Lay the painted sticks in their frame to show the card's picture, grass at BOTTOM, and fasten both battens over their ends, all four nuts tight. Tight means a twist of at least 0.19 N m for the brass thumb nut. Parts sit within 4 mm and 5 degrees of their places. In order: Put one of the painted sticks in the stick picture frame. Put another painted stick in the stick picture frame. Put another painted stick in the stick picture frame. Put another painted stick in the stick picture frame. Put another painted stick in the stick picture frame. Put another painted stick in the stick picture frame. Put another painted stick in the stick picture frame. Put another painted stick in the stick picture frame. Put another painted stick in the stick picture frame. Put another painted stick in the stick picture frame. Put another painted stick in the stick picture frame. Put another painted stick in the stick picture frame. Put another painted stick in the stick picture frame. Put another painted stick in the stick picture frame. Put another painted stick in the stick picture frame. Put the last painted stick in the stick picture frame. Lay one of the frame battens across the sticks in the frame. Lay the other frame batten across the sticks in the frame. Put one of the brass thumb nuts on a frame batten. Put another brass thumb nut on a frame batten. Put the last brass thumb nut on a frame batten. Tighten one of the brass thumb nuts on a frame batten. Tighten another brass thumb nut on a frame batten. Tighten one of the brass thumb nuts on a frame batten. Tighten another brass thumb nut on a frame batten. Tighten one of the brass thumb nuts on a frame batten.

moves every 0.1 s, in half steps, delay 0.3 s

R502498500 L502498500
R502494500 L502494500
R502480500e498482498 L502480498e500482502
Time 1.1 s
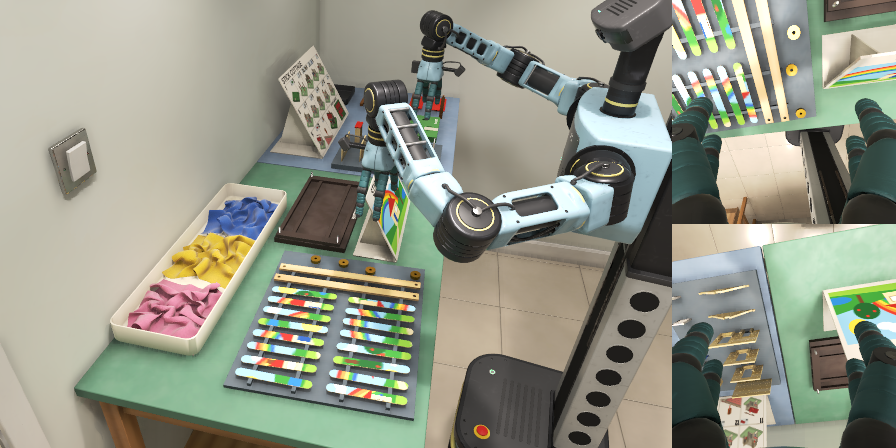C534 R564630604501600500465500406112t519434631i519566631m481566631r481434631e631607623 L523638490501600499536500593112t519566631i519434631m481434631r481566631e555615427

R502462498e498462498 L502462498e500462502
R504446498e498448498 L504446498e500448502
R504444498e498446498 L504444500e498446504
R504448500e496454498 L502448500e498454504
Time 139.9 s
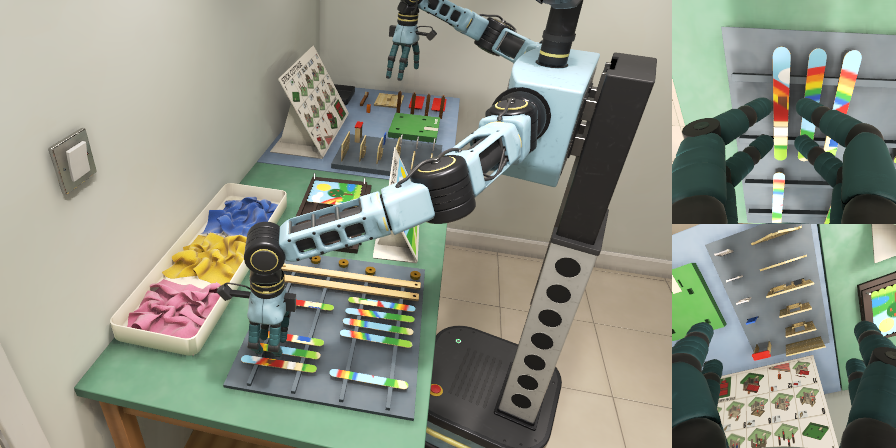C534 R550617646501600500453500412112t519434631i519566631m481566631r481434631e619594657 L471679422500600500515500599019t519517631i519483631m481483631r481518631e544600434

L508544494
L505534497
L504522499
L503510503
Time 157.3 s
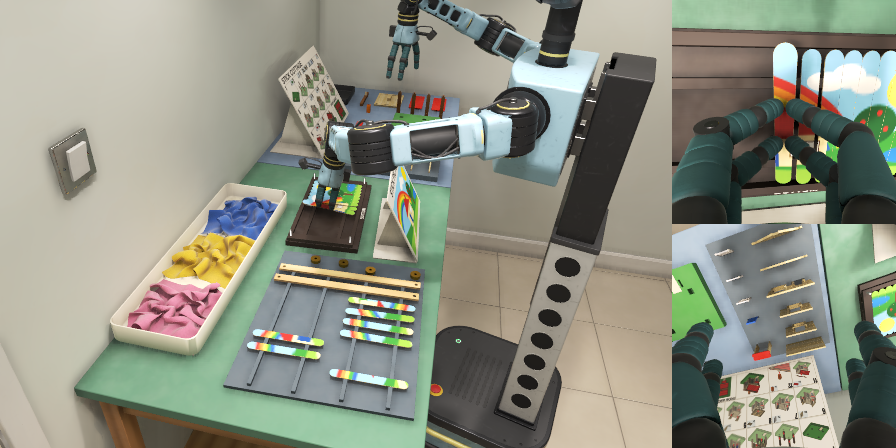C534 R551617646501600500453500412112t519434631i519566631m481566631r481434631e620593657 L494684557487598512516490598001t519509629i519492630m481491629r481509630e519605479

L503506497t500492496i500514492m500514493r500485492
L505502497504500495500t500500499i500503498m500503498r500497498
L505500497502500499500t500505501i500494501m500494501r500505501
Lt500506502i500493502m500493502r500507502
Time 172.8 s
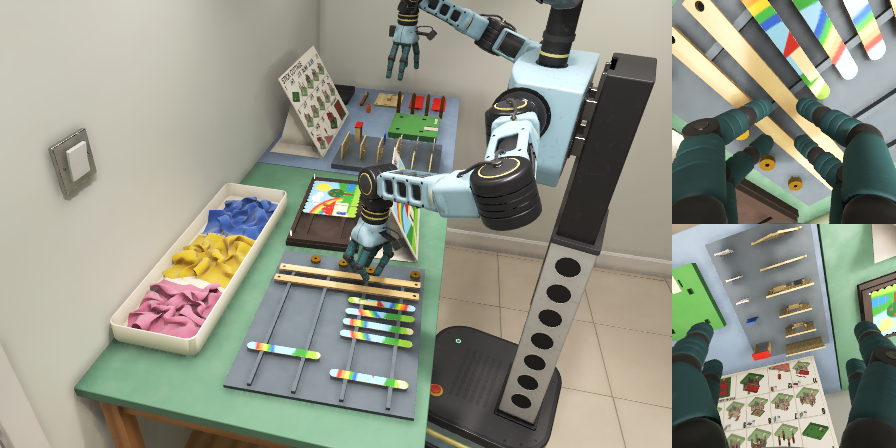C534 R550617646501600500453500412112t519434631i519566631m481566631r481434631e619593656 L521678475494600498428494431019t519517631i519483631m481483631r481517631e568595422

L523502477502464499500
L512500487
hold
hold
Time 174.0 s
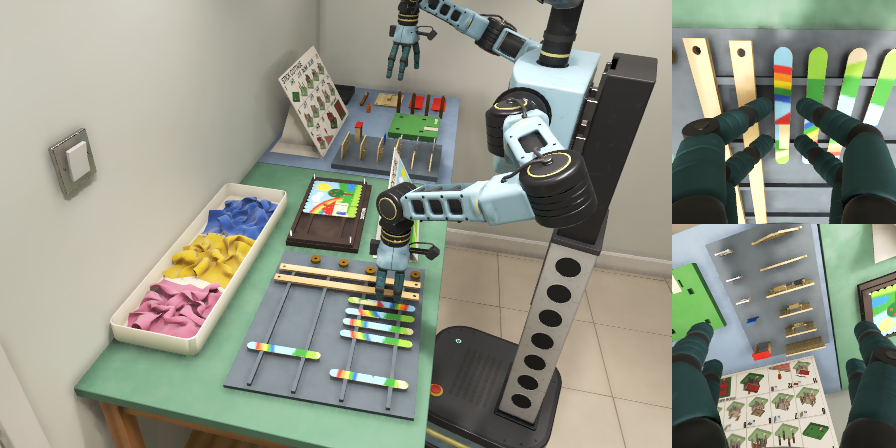C534 R551617646501600500453500412112t519434631i519566631m481566631r481434631e619593656 L531682464499600500481500402019t519517631i519483631m481483631r481517631e583591419

L502516499
L502506499
Lt500495500i500505500m500505500r500495500
L502500501
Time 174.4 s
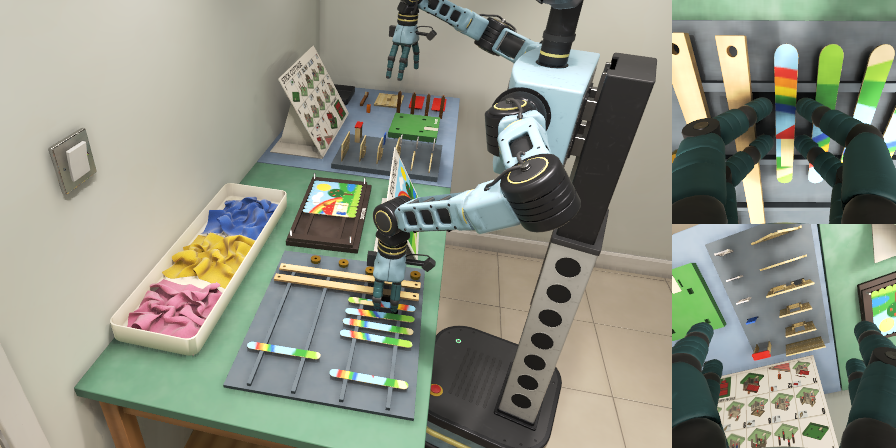C534 R550617646501600500453500412112t519434631i519566631m481566631r481434631e619593656 L530688464499600500481500402019t519517631i519483631m481483631r481517631e577593420

Li500505500m500505500r500495500
Lt500499499i500501499m500502499r500498499
Lt500495498i500508497m500508497r500491497
Lr500491496
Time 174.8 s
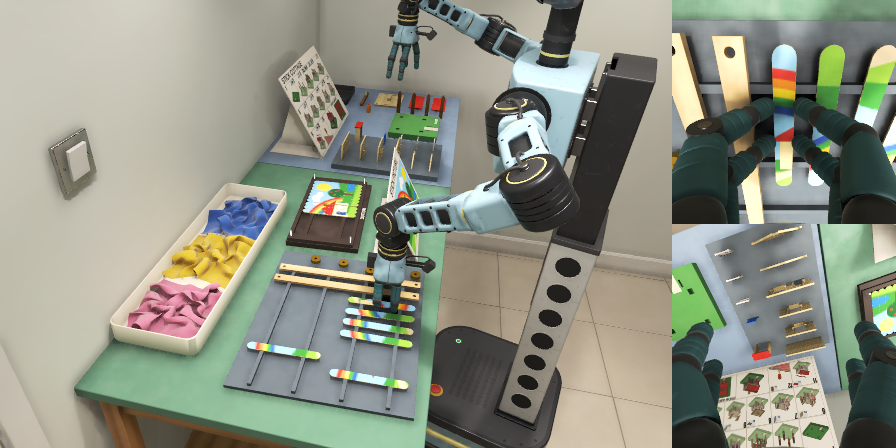C534 R551617646501600500453500412112t519434631i519566631m481566631r481434631e619593656 L530689464499600500481500402013t519514631i519485631m481486631r481515632e577593420

Lt500494498i500509497m500509497r500491497
hold
L502498499t500497499i500505498m500505498r500495498
L502492499t500497499i500506497m500506497r500493497
L502486501t500496499i500507497m500508497r500492497
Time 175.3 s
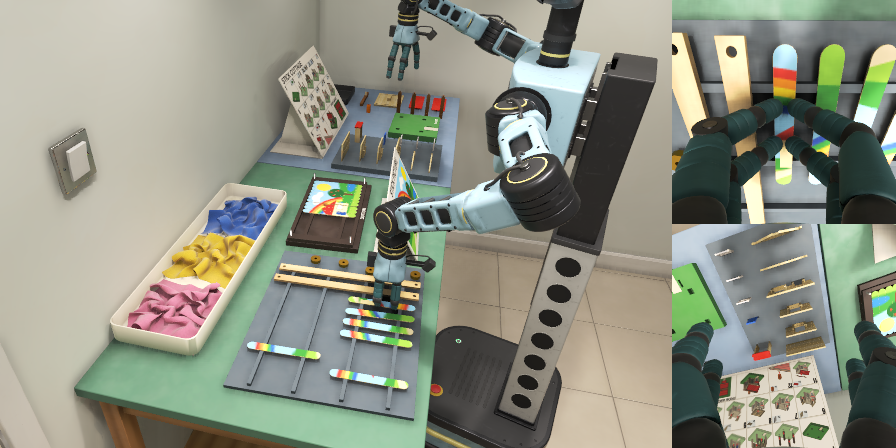C534 R551617646501600500453500412112t519434631i519566631m481566631r481434631e619593656 L530689464499600500481500402002t519510629i519491629m481491629r481509629e577593420

L499482504t500495498i500508496m500509496r500490496
L494478509t500494498i500510496m500510496
L488476515500502500500t500493497i500511495m500511495r500488494
L482476522500514500500i500512495m500512494r500487494
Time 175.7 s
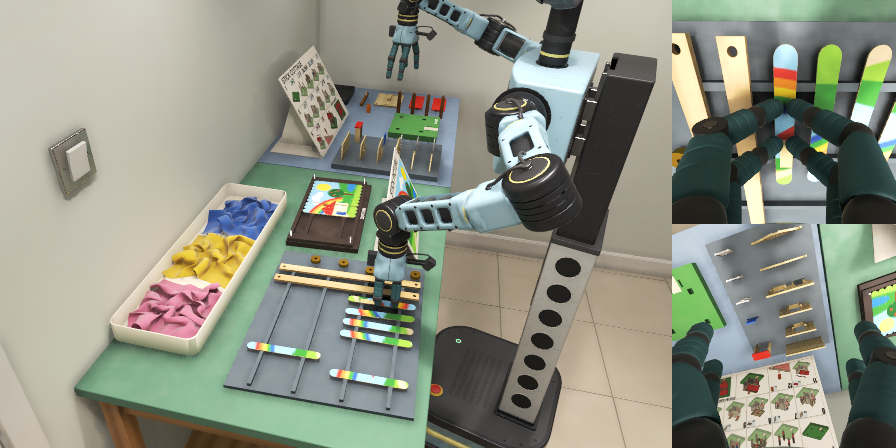C534 R550617646501600500453500412112t519434631i519566631m481566631r481434631e619593656 L530688464499600500481500402002t519509629i519492629m481492629r481509630e578593420

L475476531500528500500t500492496i500513494m500514493r500485493
L467478539500550500500t500491496i500514493m500515493r500484492
L458480547500570500500t500490495i500516492m500516492r500483491
L452482555502586501500i500517491m500517491r500482491
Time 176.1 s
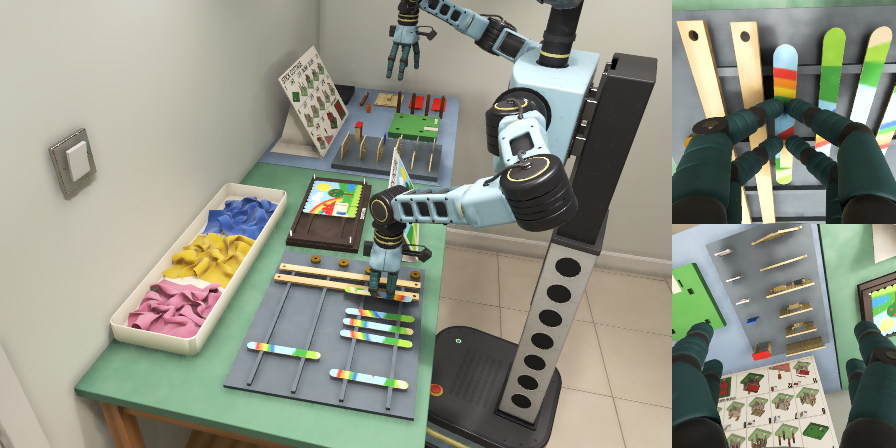C534 R551617646501600500453500412112t519434631i519566631m481566631r481434631e619593656 L527683467499600500476500403001t519509629i519492629m481492629r481509630e576593420

L450482563500590500500t500489495i500518491m500518490r500481490
L449484573500592500500t500488494i500519489m500519489r500480489
L449486581499592502500i500520488m500520488r500479488
L449490588501594502500
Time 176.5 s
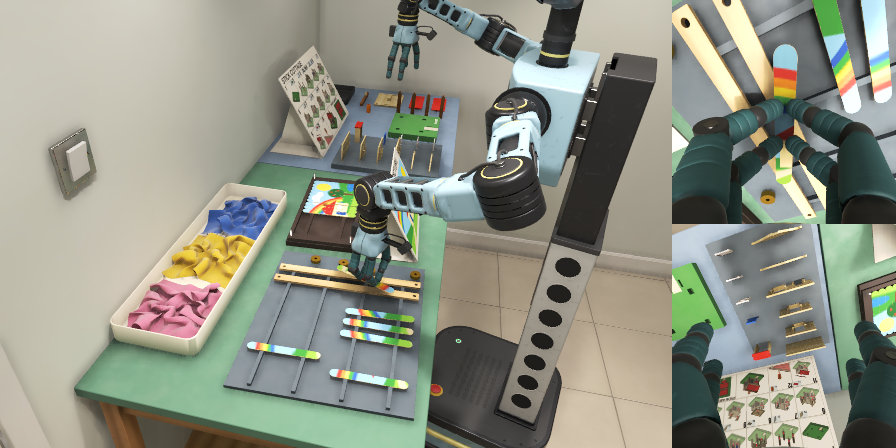C534 R550617646501600500453500412112t519434631i519566631m481566631r481434631e619593656 L519680476500600501437501423001t519509629i519492629m481492629r481509630e567595422

L452494591501594502500
L458496592502594501500
L462496593501592502500e421512568
L464496594499592502500
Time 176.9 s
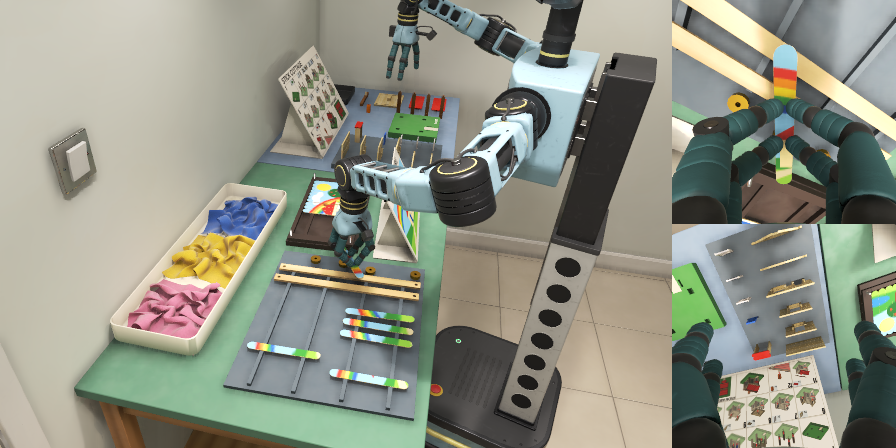C534 R550617646501600500453500412112t519434631i519566631m481566631r481434631e619593656 L509678490500600501404501471001t519509629i519492629m481492629r481509630e551598429

L466496594501592502500
L468498595501594502500
L468500595501594502500
L470502593501592502500
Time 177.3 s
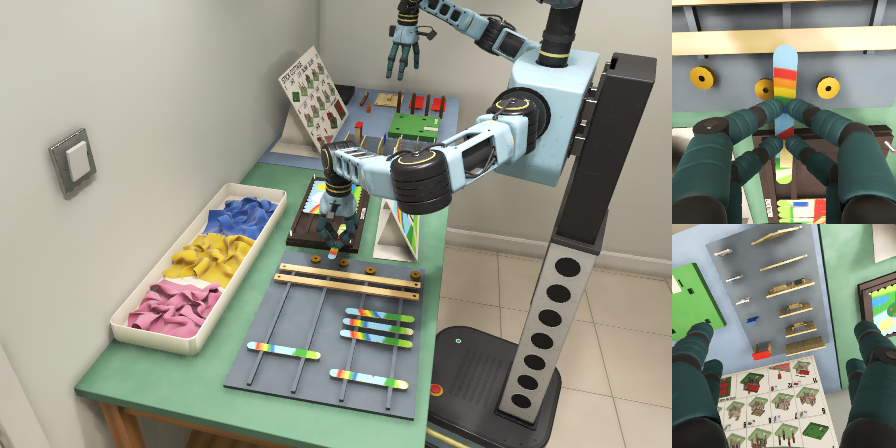C534 R550617646501600500453500412112t519434631i519566631m481566631r481434631e619593657 L501678508501600500404501529001t519509629i519492629m481492629r481509630e536601441

L473502590501592502500
L477500585501592502500e465504582
L481500578501594502500e473502576
L483498568501588502500e480502567
